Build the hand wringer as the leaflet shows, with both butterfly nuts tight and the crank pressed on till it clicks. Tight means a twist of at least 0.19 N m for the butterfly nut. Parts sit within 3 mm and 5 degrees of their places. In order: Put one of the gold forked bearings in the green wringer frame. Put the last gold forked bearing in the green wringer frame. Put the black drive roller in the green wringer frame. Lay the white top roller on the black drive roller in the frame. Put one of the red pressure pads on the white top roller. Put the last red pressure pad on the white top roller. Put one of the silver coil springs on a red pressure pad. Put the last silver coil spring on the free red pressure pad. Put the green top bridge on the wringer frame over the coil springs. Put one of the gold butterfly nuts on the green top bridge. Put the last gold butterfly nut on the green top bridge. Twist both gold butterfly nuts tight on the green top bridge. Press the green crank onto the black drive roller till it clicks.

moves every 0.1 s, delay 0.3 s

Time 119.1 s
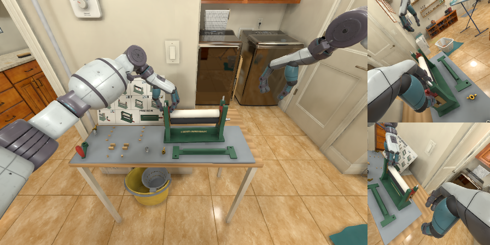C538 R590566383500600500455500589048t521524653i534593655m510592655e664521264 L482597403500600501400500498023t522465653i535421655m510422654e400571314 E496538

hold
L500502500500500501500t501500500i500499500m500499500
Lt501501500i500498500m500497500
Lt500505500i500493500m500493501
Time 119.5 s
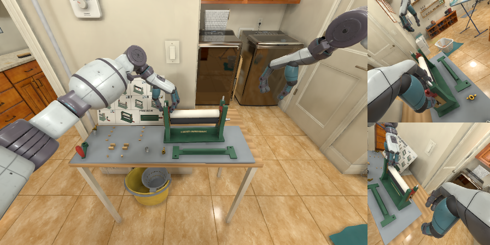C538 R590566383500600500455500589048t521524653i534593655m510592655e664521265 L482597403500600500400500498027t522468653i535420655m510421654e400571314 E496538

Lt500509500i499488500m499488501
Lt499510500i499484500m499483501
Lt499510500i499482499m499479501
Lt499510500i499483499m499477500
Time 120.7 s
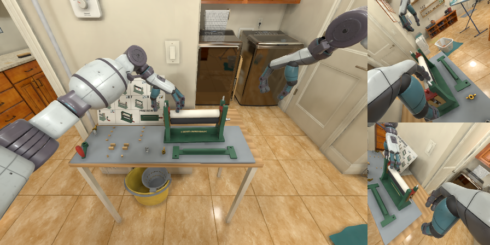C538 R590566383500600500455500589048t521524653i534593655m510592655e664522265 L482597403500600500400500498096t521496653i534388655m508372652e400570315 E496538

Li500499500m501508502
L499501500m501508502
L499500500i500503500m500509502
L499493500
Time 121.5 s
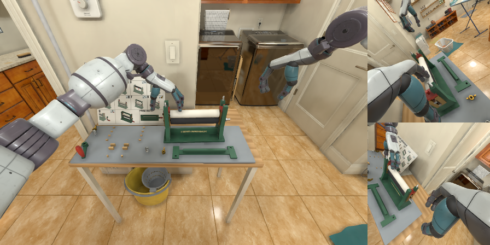C538 R590566383500600500455500589048t521524653i534593655m510592655e664521264 L482595402500600500400500498108t521507653i534377655m509380656e400570314 E496538

L481483461500504500500e467499482
L475505456499504500500
L472521459499504500500
L475537471499504500500
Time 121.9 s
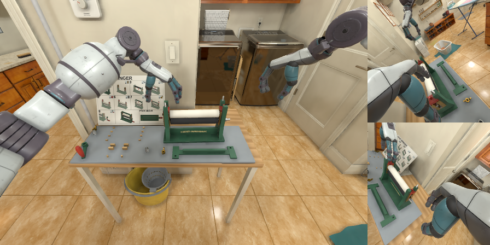C538 R590566383500600500455500589048t521524653i534593655m510592655e664522264 L478581396500600501400500502110t521507653i534377655m509378655e396565314 E496538

L480547484499504500500
L483554495498504500500e490522485
L483555502499504500500e494520488
L484554504499504500500e498520490
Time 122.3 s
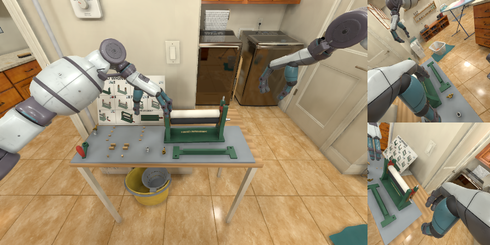C538 R590566383500600500455500589048t521524653i534593655m510592655e664522265 L468591381499600502400499507110t521507653i534377655m509377655e382572303 E496538

L486553503500504500500e500520491
L488549500500504500500e499518490
L489543496500503500500
L492532494500502500500
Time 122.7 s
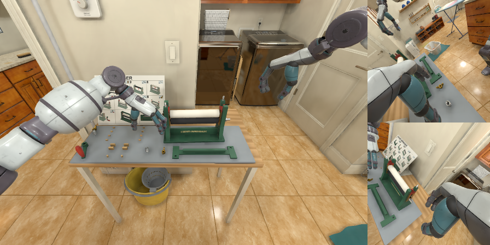C538 R590566383500600500455500589048t521524653i534593655m510592655e664522264 L461614381500600500401500513110t521507653i534377655m509377655e378581297 E496538

L496522494
L498511496
hold
L500500500
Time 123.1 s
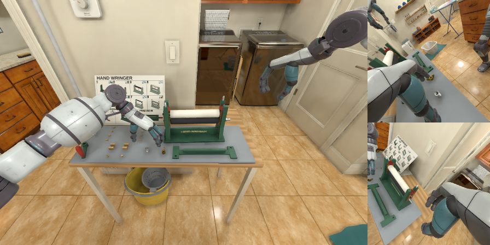C538 R590566383500600500455500589048t521524653i534593655m510592655e664521264 L457630380500600500402500517110t521507653i534377655m509377655e378588293 E496538

hold
L500500500500501500500
L500500500
hold
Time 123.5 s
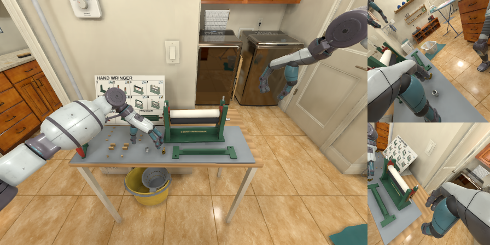C538 R590566383500600500455500589048t521524653i534593655m510592655e664521265 L457632379500600500402500517110t521507653i534377655m509377655e377589292 E496538

hold
Lt500501500i499499500m500504500
Lt500502500i495497500m498523494
Lt500504499i491495499m498554474
Lt500505499i491495499m499561448
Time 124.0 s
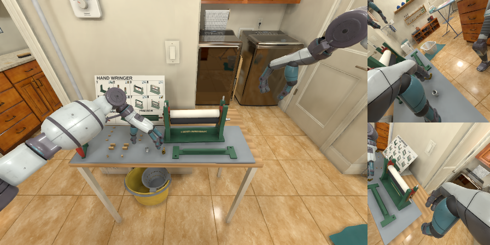C538 R590566383500600500455500589048t521524653i534593655m510592655e664521265 L457632379500600500402500518110t521507653i534377655m509377655e378589292 E496538

Li493497499m501540449
Li496499499m501516469
hold
Lm500502494
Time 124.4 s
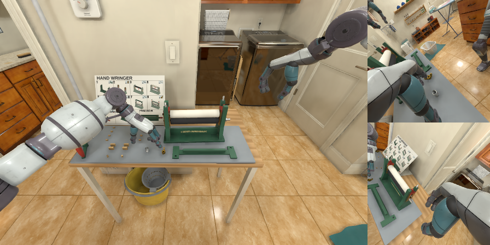C538 R590566383500600500455500589048t521524653i534593655m510592655e664521265 L457632379500600500402500518087t521512652i525371653m507438617e378589292 E496538

hold
hold
L500505496t501493501i500510502
L500511492500500501500t501490501i500513502
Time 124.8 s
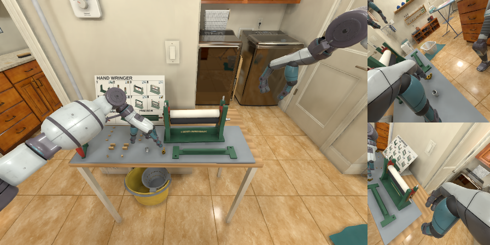C538 R590566383500600500455500589048t521524653i534593655m510592655e664521265 L457632379500600500402500518085t521513652i522371653m508446595e378589292 E496538

L500514493t500488501i500515502
L501512496t500489500i500512500
L500507498t500489500i500511500
Lt500489500i500511500
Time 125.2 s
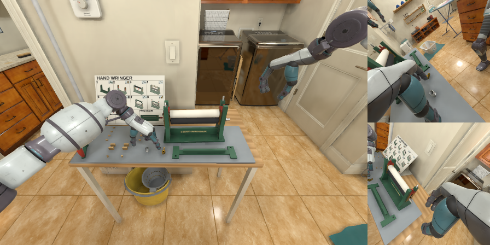C538 R590566383500600500455500589048t521524653i534593655m510592655e664521264 L457635377499600500402499518071t522505653i522381655m508446593e377590291 E496538

L500500500t500489500i500510500
Lt500488500i500511500
Lt500489500i500511500
Lt499490500i500511500
